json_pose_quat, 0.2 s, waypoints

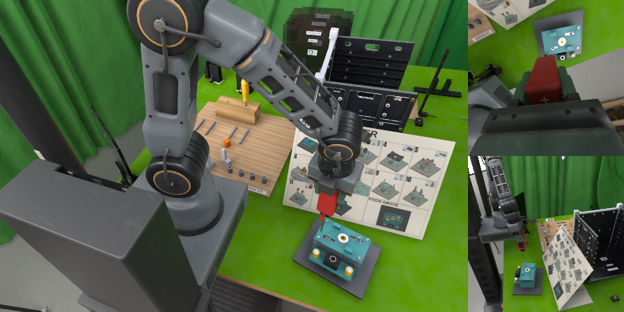R 167 -311 300, 17 -4 -98, -23 -97 0, 42. Base. Camera -291 -300 851, 63 31 -71, 37 -93 -7
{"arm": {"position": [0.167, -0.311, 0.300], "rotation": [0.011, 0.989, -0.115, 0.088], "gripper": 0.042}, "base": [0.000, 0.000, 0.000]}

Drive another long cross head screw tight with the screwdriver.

{"arm": {"position": [0.160, -0.309, 0.292], "rotation": [0.011, 0.989, -0.119, 0.088], "gripper": 0.032}}
